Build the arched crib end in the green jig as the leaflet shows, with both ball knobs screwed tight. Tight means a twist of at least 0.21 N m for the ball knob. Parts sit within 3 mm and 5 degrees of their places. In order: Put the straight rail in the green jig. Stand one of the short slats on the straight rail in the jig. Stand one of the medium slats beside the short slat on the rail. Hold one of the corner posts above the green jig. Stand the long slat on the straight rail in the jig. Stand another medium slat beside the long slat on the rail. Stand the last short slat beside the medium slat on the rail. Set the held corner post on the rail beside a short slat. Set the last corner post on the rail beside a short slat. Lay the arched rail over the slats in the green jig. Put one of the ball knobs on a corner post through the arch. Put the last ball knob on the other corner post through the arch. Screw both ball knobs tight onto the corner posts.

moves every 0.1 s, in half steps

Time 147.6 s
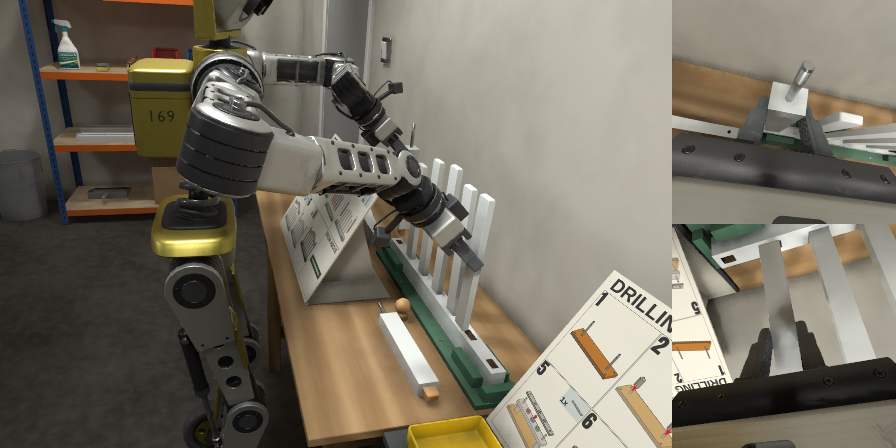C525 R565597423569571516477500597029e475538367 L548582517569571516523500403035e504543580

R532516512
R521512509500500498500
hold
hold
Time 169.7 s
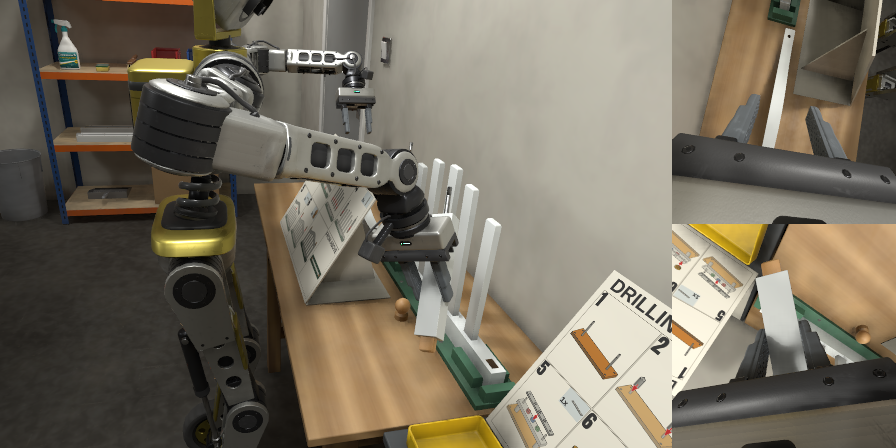C525 R546602404542591503424534555035e465532366 L522587596513582444403500477055e443543623

R511472494524520485500
R515474494526520484500
R520476495526520484500
R524478497524522485500
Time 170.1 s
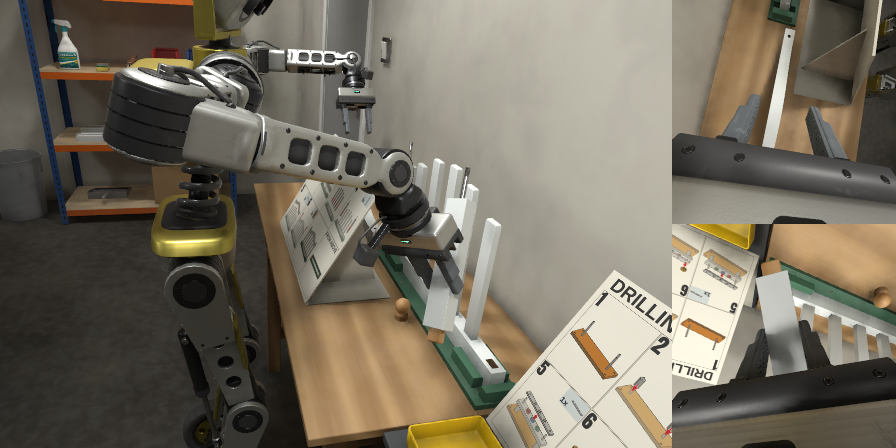C525 R550597403553584512437530572036e458530367 L522587596513582444403500477055e443543623

R526478501524522485500
R526478501524520485500
R526476501524520485500
R526474501524520485500
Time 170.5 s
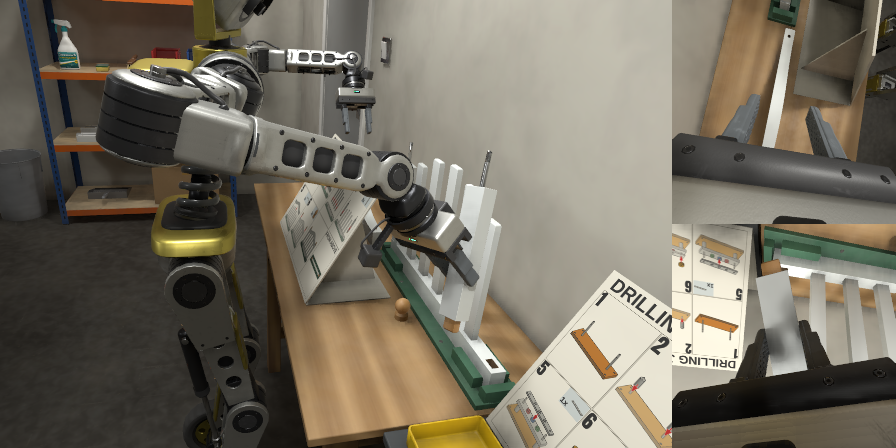C525 R555592403564574517452522585036e457530367 L522587596513582444403500477055e443543623

R526474499526520484500
R528476500524520485500
R531480502522520485500
R535482503521516487500
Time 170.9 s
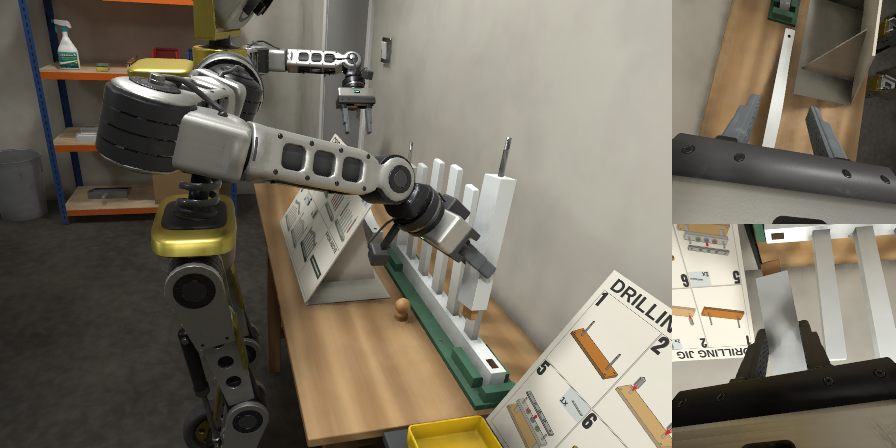C525 R562588403575564519467510594036e456532366 L522587596513582444403500477055e443543623

R541486505519514489500
R549492508515512490500
R554498511511510492500
R546498510509508495500
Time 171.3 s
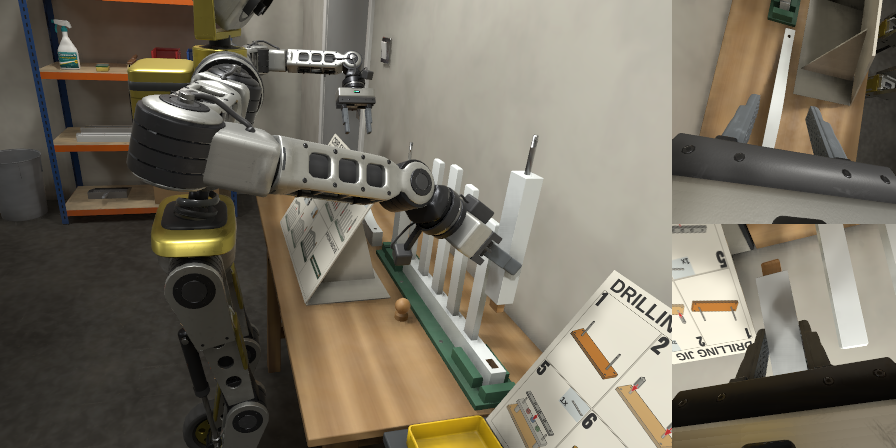C525 R572586405580557519475502597035e463536366 L522587596513582444403500477055e443543623

R531500506505506495500
R514500502
R504498501
hold
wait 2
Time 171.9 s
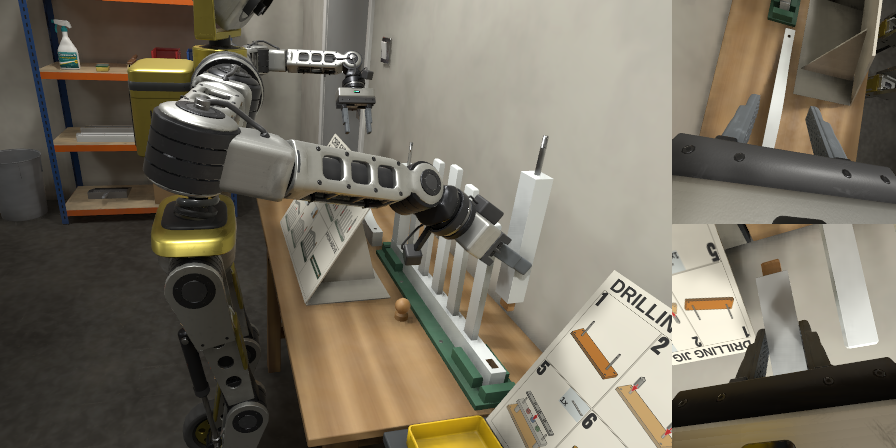C525 R575586406581555519477501597035e467538366 L522587596513582444403500477055e443543623

R500508500e498512500 L500510500e502508500
R500524500e498528500 L500524500e502524500
R500540500e498542500 L500538500e502542500
R500550500e500548500 L500550500e500550500
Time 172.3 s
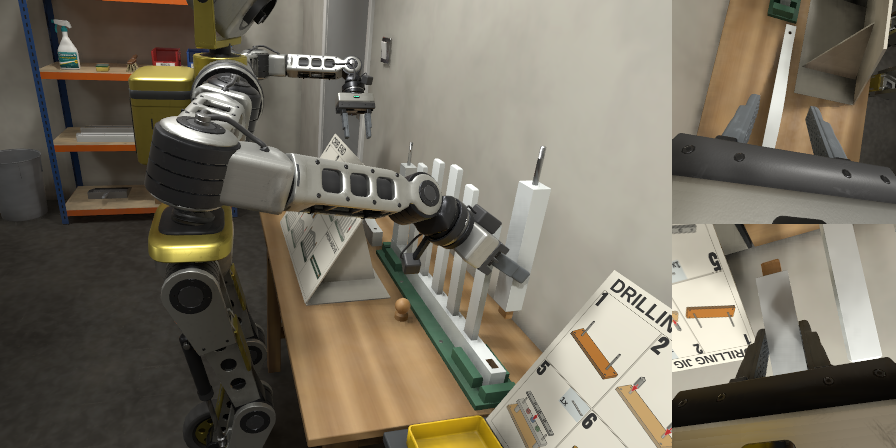C525 R575591406581555519477501597035e467543366 L522592596513582444403500477055e443548623

R498556500e500550500 L500558500e502550500
R500556500e502548500 L500556500e502548500
R500548500e500546500 L500548500e502546500
R500540500e500544500 L500542500e500544500
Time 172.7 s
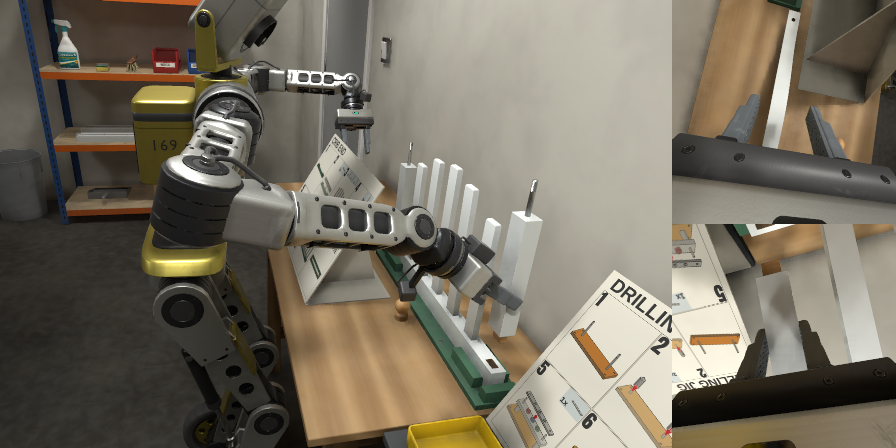C525 R575603406581555519477501597035e467553366 L522604596513582444403500477055e443558623

R498532500e496542501 L500534500e500540500
R500520500e496530501 L500520500e502530500
R500506500
hold
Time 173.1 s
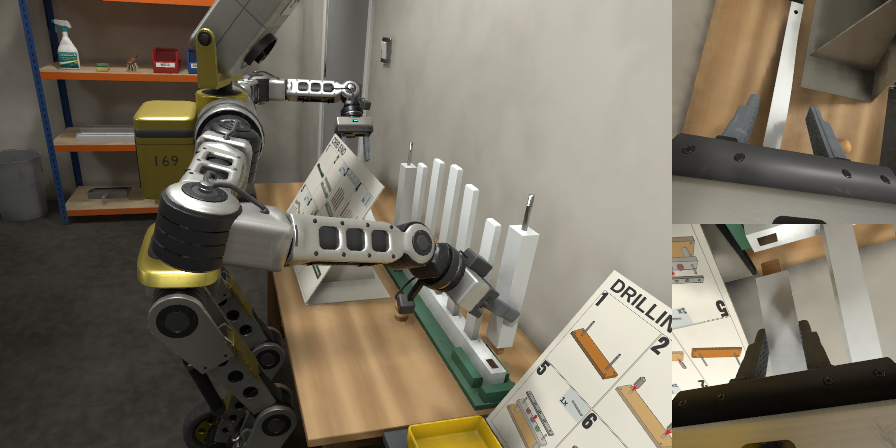C525 R575607406581555519477501597035e467559366 L522609596513582444403500477055e443564623

hold
hold
hold
R500504500
R500508502
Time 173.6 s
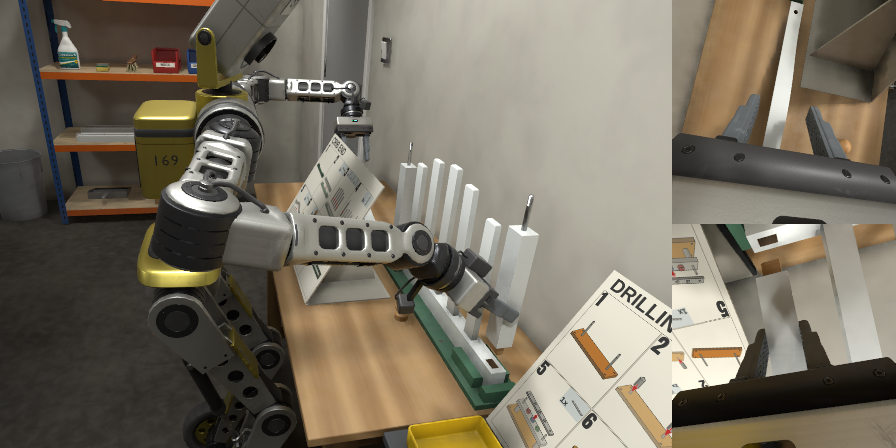C525 R575608406581555519477501597035e467559366 L522608596513582444403500477055e443564623

R500514502
R500516502502500502500
R500514500
R500510500
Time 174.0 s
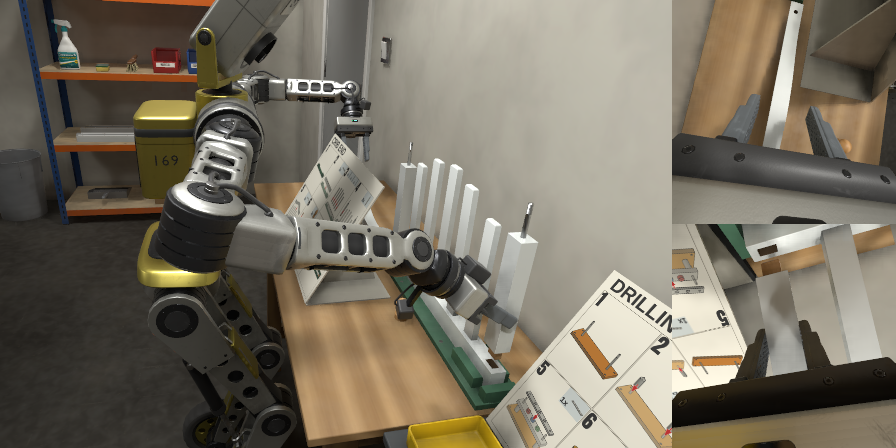C525 R575611406581556519477500597035e468560366 L522609596513582444403500477055e443564623

hold
hold
hold
R500500500
R500504500
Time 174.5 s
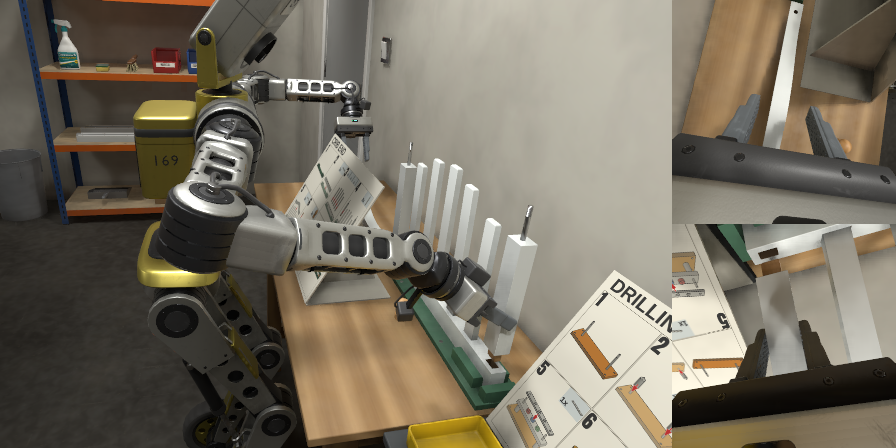C525 R575612406581556519477500597035e468560366 L522609596513582444403500477055e443564623

R500506500500498500500
R500508498
R500510498
R500512498
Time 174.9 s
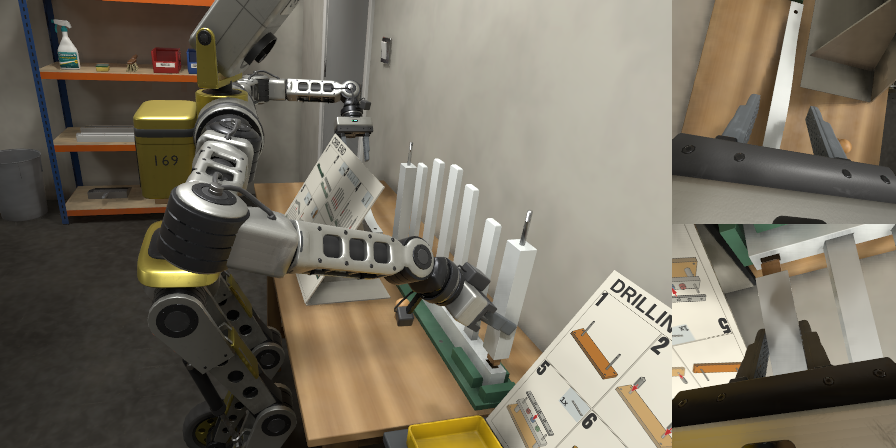C525 R575614406580556520476500597035e469560366 L522609596513582444403500477055e443564623

R500512500
R498510500500500498500
R498508500
R500508498
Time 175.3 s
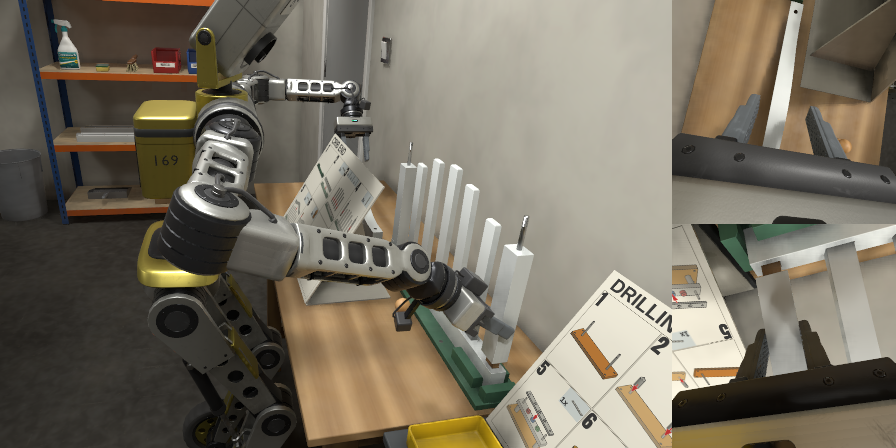C525 R575616406581555520476500597036e469560366 L522609596513582444403500477055e443564623

hold
hold
hold
hold
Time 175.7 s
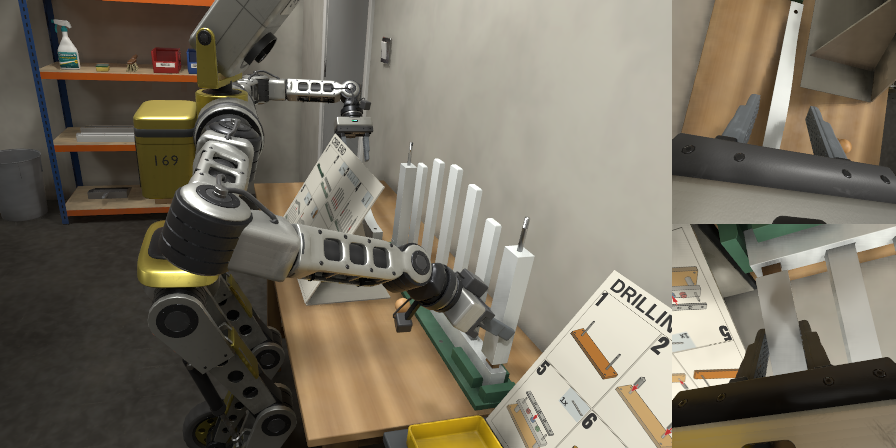C525 R575616406581556520476500597036e469560366 L522609596513582444403500477055e443564623

hold
R500502498
R500504498
R500508498
R500512498498500500500
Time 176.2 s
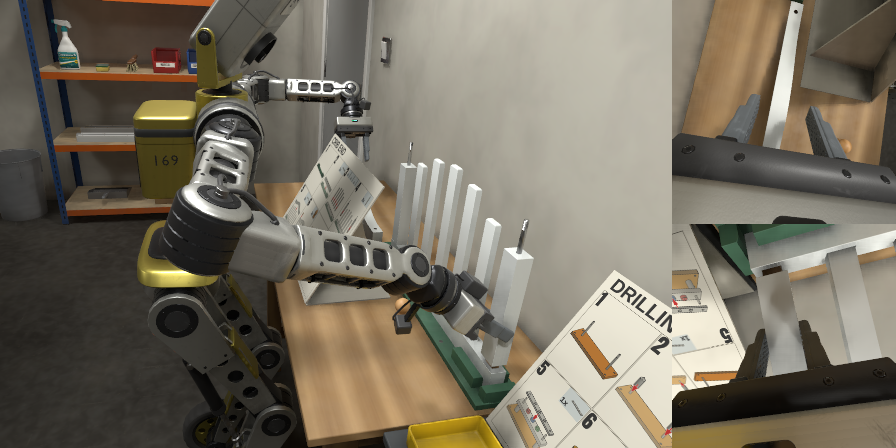C525 R575617406581555520476500597035e470560366 L522609596513582444403500477055e443564623

R500514498
R502514498
R502510498
R500508498
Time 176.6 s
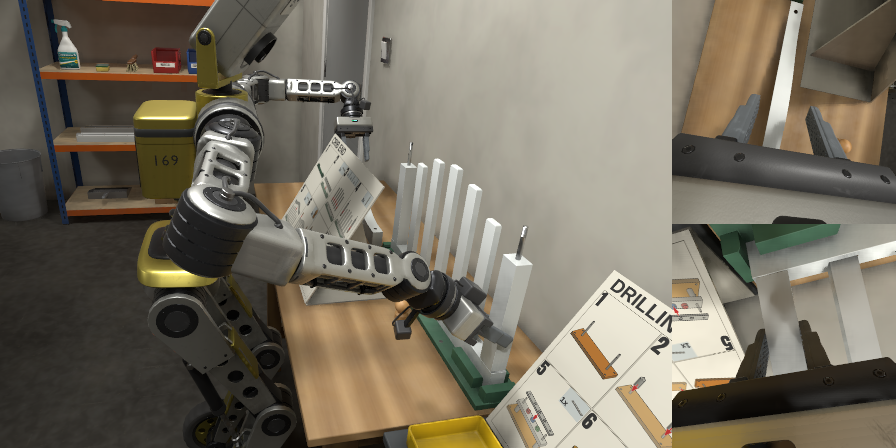C525 R575619406581556520476500597036e471561367 L522609596513582444403500477055e443564623

R500504498
hold
hold
R500502498
R500500498500500500506
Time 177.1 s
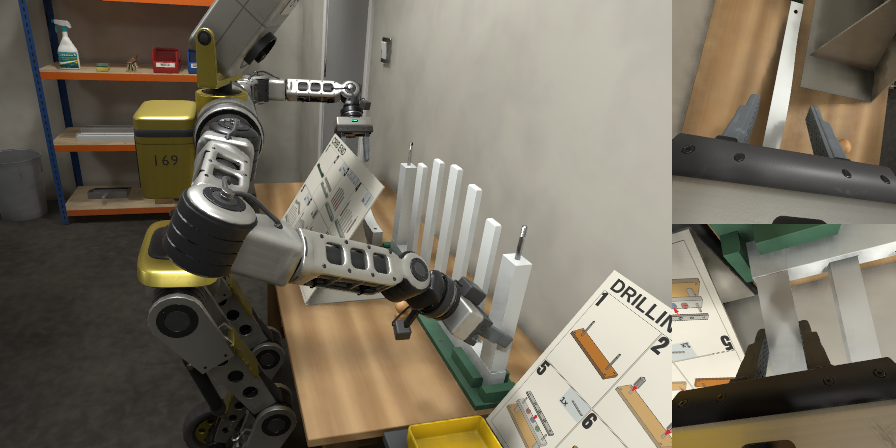C525 R575619406581555520476500597035e471561367 L522609596513582444403500477055e443564623

hold
R502500498498500500514
hold
R500498502500500500487
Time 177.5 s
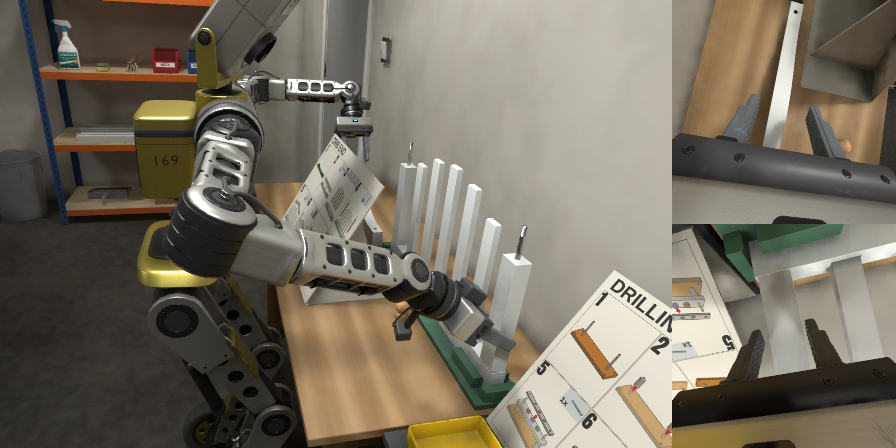C525 R575620405581556520476500597050e471561367 L522609596513582444403500477055e443564623

hold
hold
hold
R500500500500500500505
